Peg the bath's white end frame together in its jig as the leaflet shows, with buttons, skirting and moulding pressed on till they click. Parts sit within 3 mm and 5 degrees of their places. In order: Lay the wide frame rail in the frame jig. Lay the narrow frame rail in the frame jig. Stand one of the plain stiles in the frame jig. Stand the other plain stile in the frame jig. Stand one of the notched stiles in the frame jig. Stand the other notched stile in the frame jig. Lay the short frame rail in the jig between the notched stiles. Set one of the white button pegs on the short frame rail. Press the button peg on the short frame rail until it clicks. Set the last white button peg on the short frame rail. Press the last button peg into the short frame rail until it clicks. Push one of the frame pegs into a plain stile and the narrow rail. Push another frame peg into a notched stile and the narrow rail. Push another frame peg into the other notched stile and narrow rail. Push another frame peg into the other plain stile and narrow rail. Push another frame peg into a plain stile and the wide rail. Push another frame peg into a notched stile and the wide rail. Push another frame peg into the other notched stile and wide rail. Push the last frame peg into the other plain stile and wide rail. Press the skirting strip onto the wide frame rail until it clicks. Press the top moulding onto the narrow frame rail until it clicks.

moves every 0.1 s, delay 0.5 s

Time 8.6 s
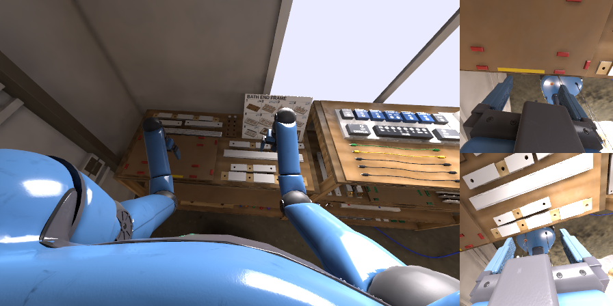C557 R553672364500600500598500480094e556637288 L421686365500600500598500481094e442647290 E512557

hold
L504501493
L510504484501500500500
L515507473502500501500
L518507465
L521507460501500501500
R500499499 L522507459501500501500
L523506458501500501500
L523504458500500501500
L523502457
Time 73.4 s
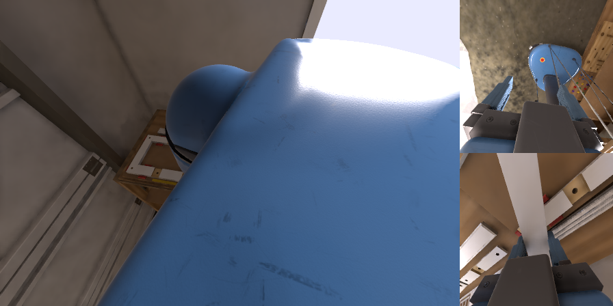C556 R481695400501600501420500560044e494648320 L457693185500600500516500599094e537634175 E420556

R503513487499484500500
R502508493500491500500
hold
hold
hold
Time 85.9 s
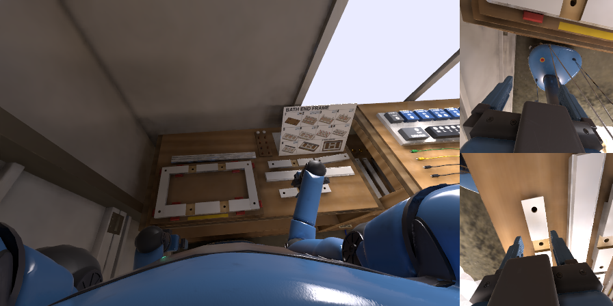C556 R587706331500600500487500599057e557654257 L444693265500600500600500509094e455634185 E496556

hold
R502509503
R503519505
R502521504
R501519502
R500514500
R500509499500500500460
R500505499500500500460
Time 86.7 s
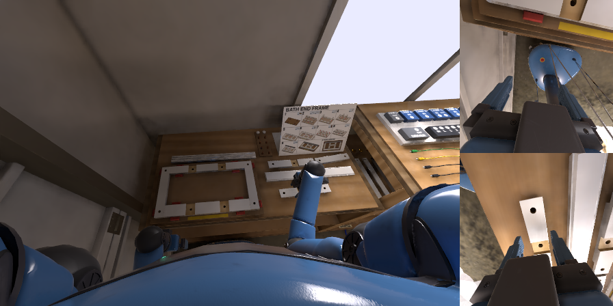C556 R588710332500600500487500599057e558654258 L444693265500600500600500509094e455634186 E496556

R500503500500500500460
hold
hold
R500499500500500500460
R500499500500500500490
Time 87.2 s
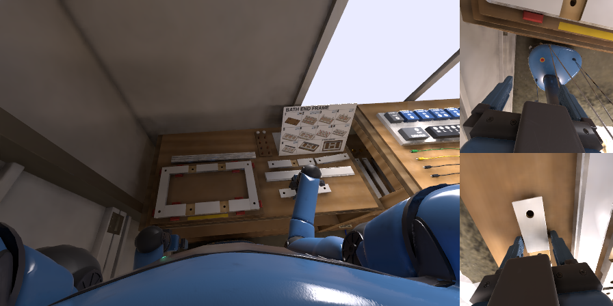C556 R588717332500600500487500599057e558654258 L444693265500600500600500509094e455634186 E496556

R500500500500500500490
R500500500500500500490
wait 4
R500487500
R497474500
R484472503500505500500
R470477506500512500500
R463485509500515500500
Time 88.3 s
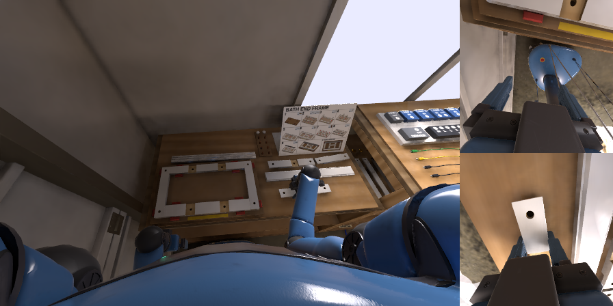C556 R588717332500600500487500599044e558654258 L444693265500600500600500509094e455634185 E496556

R461493509500517500500
R461497510500518500500
R461498510500518501500
R461499510500518501500
R461499509500518500500
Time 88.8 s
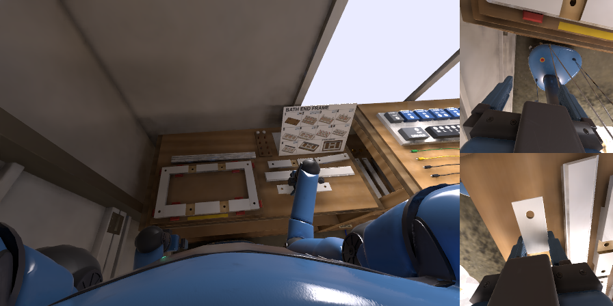C556 R579706334500600500499500600044e556654257 L444693265500600500600500509094e454634186 E496556

R460498509500517500500
R460498509500517501500
R461499510500518501500
R461499510500518500500
R461499510500518500500
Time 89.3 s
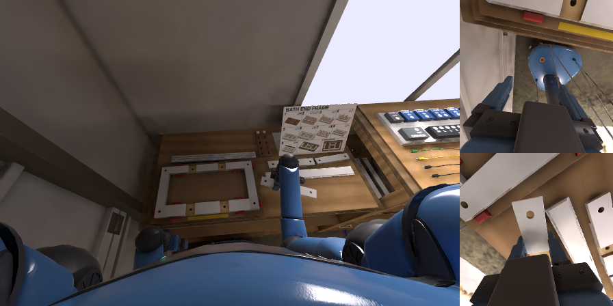C556 R555705339500600500536500593044e555654260 L444693265500600500600500509094e454634185 E496556

R461499510500518500500
R461499510500517500500
R462500509500517500500
R463500509500518501500
R463499509500518501500
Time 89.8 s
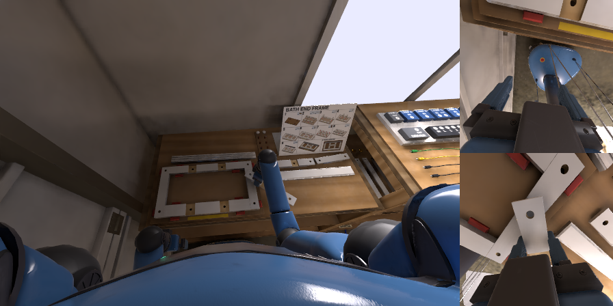C556 R536704344500600500563500578044e551652267 L444693265500600500600500509094e455634185 E496556

R464497508500517500500
R465496508500517500500
R465497508500518500500
R466499508500518500500
R472503506500517500500
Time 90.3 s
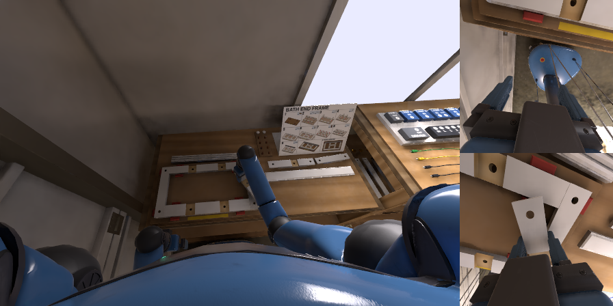C556 R514704349500600500586500552044e544650276 L444693265500600500600500509094e455634185 E496556

R479506504500515501500
R489505502500509501500
hold
R500499499500500500500
hold
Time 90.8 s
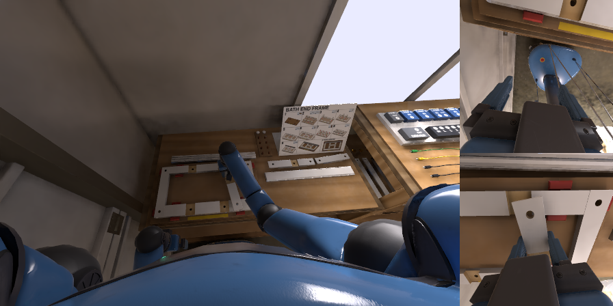C556 R495704353501600500598499520044e534645285 L444693265500600500600500509094e455634185 E496556

R500500500500500501500
R498504502501499508500
R496508504501499513500
R497508503501499510500
R499506500
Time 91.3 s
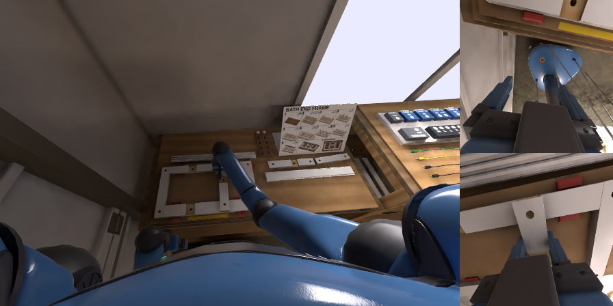C556 R491705354500600500600500509044e533644286 L444693265500600500600500509094e455634185 E496556

R500504499
R499502499
R500501496
R500501494
R501503495497500500500
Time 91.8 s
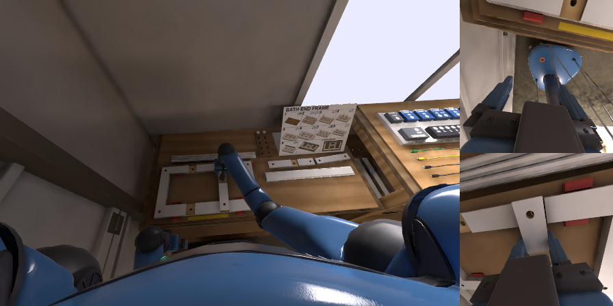C556 R490709355486599502599514511044e536646284 L444693265500600500600500509094e455634185 E496556

R501504498496500500500
R503503498497500499500
R505501499
R505501500500500494500
R504502500500499490500
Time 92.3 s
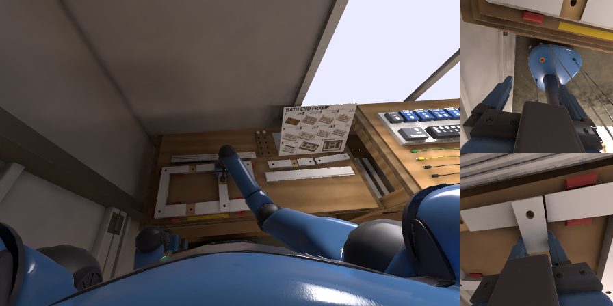C556 R490710354486599502598514511044e537646283 L444693265500600500600500509094e455634185 E496556

R502504500500499490500
R501505500500499493500
R500505501
R499503501500499499500
hold
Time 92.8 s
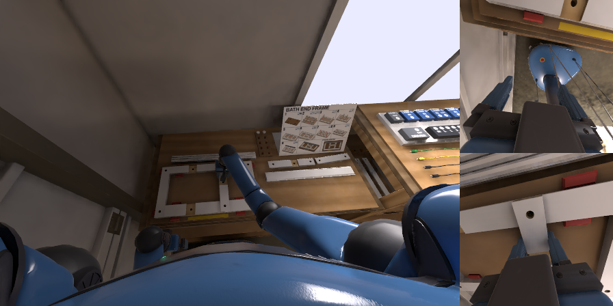C556 R491711354492600499599508509044e535645286 L445693265500600500600500509094e455634186 E496556

hold
R500502499
hold
R500502499500499500514
R500502500500499499512
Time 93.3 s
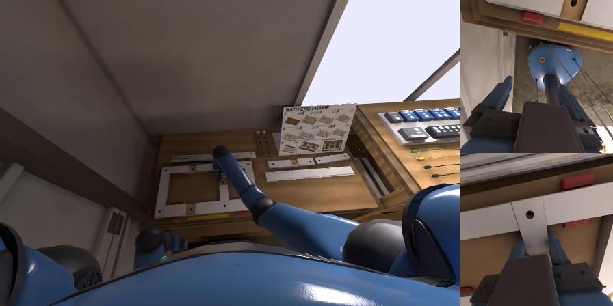C556 R491713354500600500600500509044e532643287 L444693265500600500600500509094e455635186 E496556

hold
hold
hold
R500500500500500500500
hold
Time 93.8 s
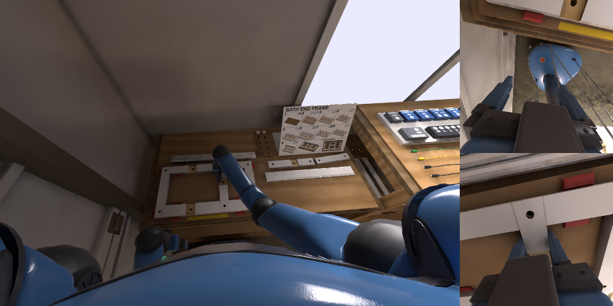C556 R491713354500600500600500509044e532643287 L444693265500600500600500509094e455634186 E496556

hold
R500487500
R502475501501499500500
R514474504502493501500
R528479506503487501500
R535486508503484500500
R537494509503483500500
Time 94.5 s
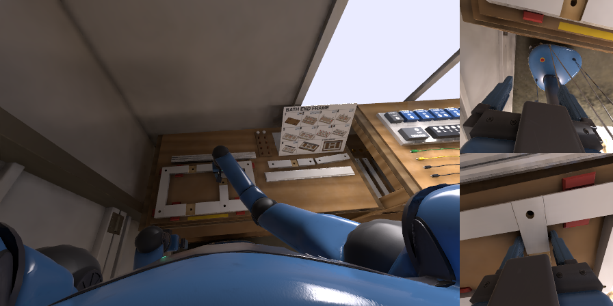C556 R491713354501600500600499510056e532643287 L444693265500600500600500509094e455634185 E496556

R536498510502483501500
R535499509502483501500
R534500509503482501500
R534501509503482501500
R534500509502483501500
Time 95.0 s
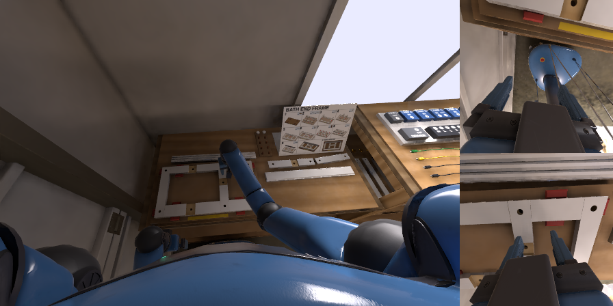C556 R505702358499600505595500533056e539647283 L444693265500600500600500509094e455634186 E496556

R535500508502483501500
R535500508502483501500
R535499508502483502500
R534499509502483502500
R534499508502483502500
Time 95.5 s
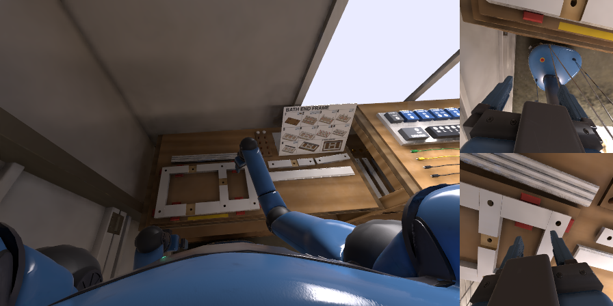C556 R522702363494600508580500560056e547648281 L444693265500600500600500509094e455634185 E496556

R535499508502483502500
R535499509501483502500
R534500509501482502500
R533501509501482502500
R534501508501483502500
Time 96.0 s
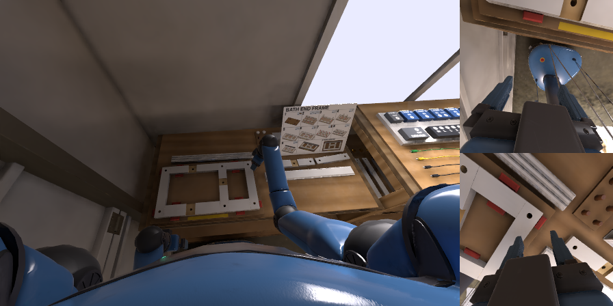C556 R541702367487599508557500582056e554648283 L444693265500600500600500509094e455634185 E496556

R534500507501483502500
R533501507501483502500
R530503507501483503500
R525506505500484503500
R518509502500485502500
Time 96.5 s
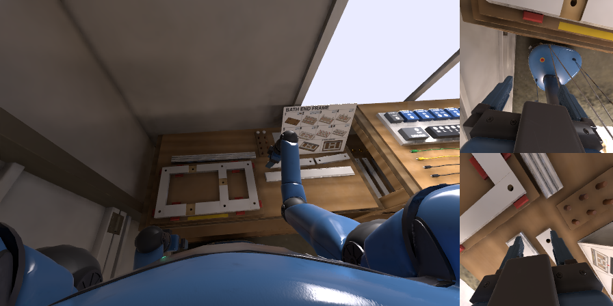C556 R560702372480598505526500596056e561644291 L444693265500600500600500509094e455634185 E496556

R509506501500491501500
hold
hold
R499500499500500499500
hold
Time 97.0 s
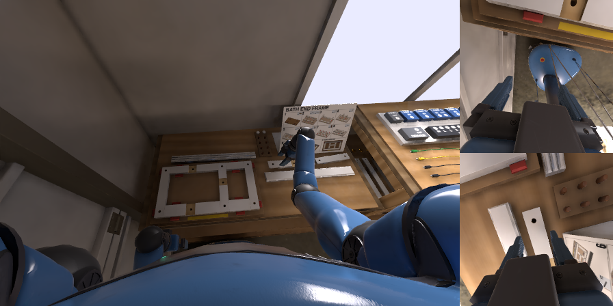C556 R576704376474597499495500600056e570637301 L444693265500600500600500509094e455634185 E496556

R500501500
R501509500
R500518500501501500500
R500521500
R499519500
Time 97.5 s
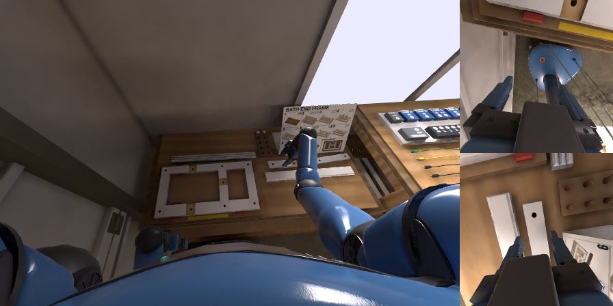C556 R577705376474597497489500599056e570637302 L444693265500600500600500509094e455634186 E496556

R500513500500500499500
R500509500500500499460
R500505500500500500460
R500502499500500500460
R500501499
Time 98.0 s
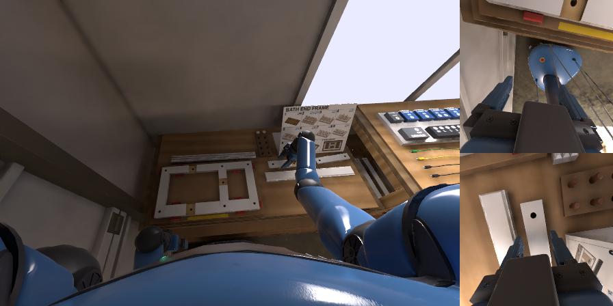C556 R577714376474597498490500600056e570635303 L444693265500600500600500509094e455634185 E496556

R499501499500500500460
R499501499500500500490
R500501499500500500490
R500501500500500500490
hold
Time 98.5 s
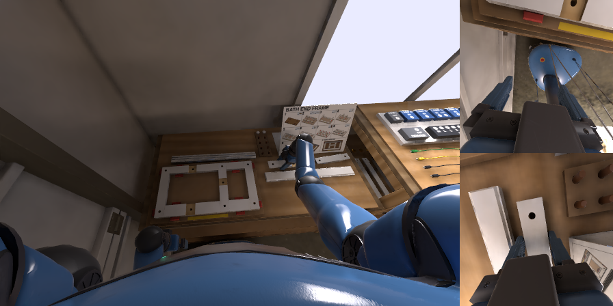C556 R577716376475597498490500600044e571635304 L444693265500600500600500509094e455634185 E496556

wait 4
R499487499
R496474497500499500500
R483470492500495500500
R467474485500491500500
R457483480500487500500
R452491477499485500500
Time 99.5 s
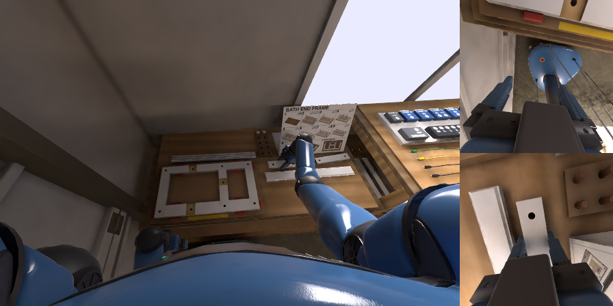C556 R577716376475597498490500600044e570636303 L444693265500600500600500509094e455635185 E496556

R451495476499484500500
R453496477500484501500
R453497478500484501500
R453497479500484500500
R453498479499483500500
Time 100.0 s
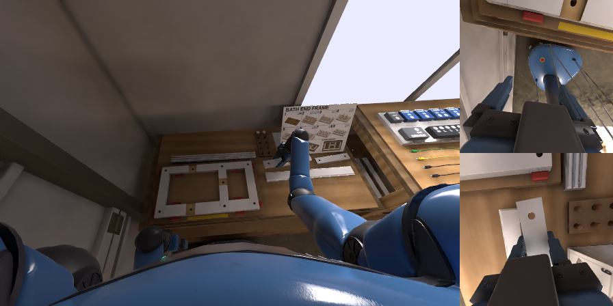C556 R562703368476597494475499597044e561644292 L444693265500600500600500509094e455635186 E496556

R453499480499483500500
R452499481500484501500
R451498481500484501500
R452498481500483500500
R452499481500483500500
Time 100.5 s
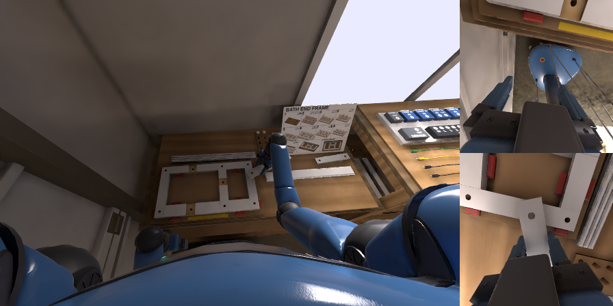C556 R536702356479597487447500585044e552648283 L444693265500600500600500509094e454634185 E496556

R452500480500484501500
R452499479500484501500
R453499480500483500500
R453499481500483500500
R453499480500484500500
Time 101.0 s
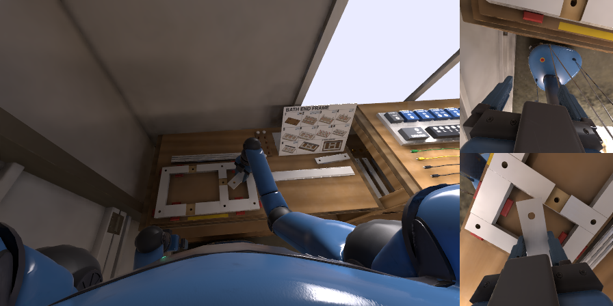C556 R510701345484597481423500563044e544648280 L444693265500600500600500509094e455634185 E496556

R452498480500484501500
R452498479500483501500
R454499479500483500500
R457501481500484500500
R462503484500485501500
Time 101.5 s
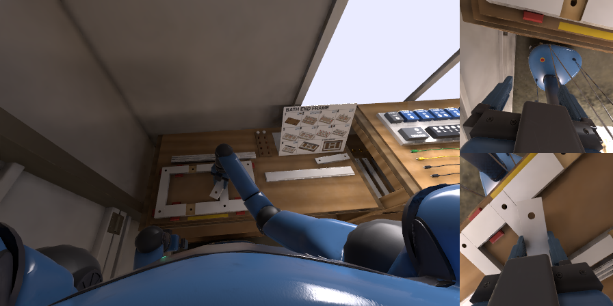C556 R484701333491597476407501536044e532646281 L444693265500600500600500509094e455634185 E496556

R471506488500486501500
R481508491501488500500
R491505495501494500500
hold
hold
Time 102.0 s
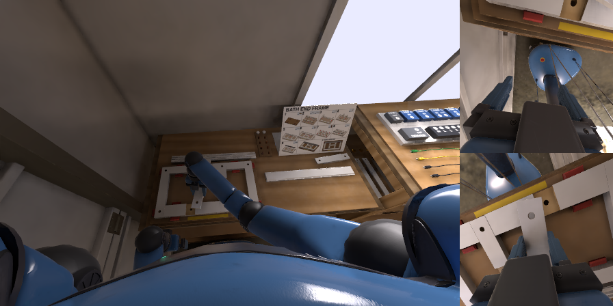C556 R459702322499597474400501504044e517639284 L444693265500600500600500509094e455634185 E496556

hold
R499502500499500504500
R498504498498499508500
R499504498497499509500
R499504499497500509500
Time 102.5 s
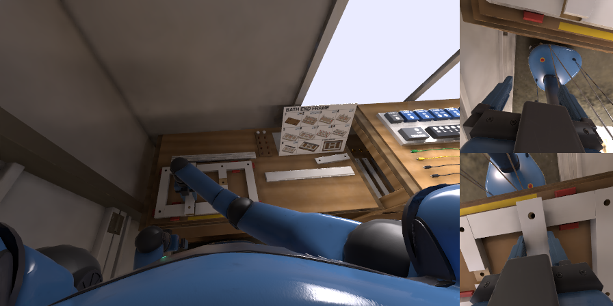C556 R451704318503597475400500491044e512636284 L444693265500600500600500509094e455634185 E496556

R500505499
R500506499500500502500
R499505500
R499503502
R499501505
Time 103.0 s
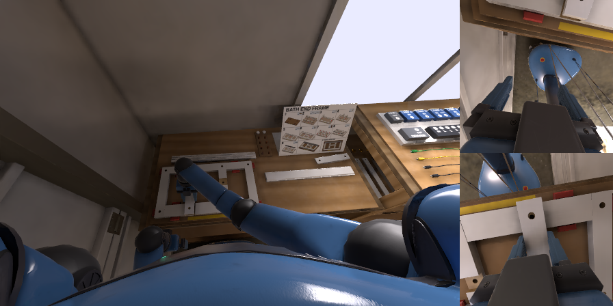C556 R451706318491595470401487490044e516638284 L444693265500600500600500509094e455634185 E496556

R500502506
R500504504502500500500
R500504502504500500500
R503503501
R505501501
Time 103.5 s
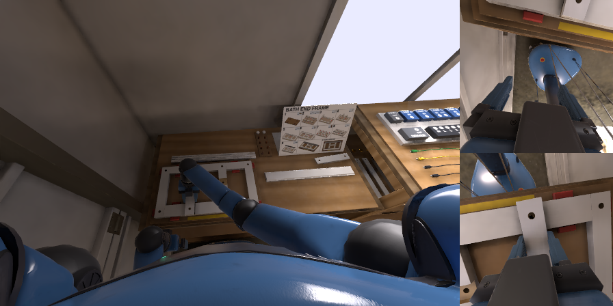C556 R450708318489595470402485490044e516638285 L444693265500600500600500509094e455635186 E496556

R504501501501501495500
R503502500502500490500
R502504500502499490500
R501505499501499493500
R500504499
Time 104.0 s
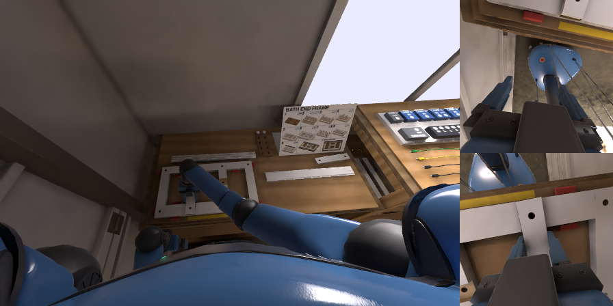C556 R451710319489596473402486490044e517639284 L444693265500600500600500509094e455634186 E496556

R500503500
hold
hold
hold
R500503499500499499514
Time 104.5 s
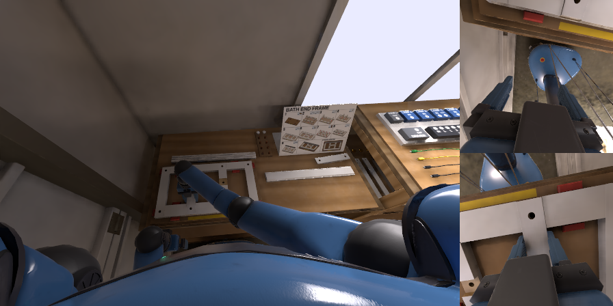C556 R452712319501597474400499490044e511634286 L445693265500600500600500509094e455634185 E496556

R500503499500499500513
hold
R500502500
R499500500
hold
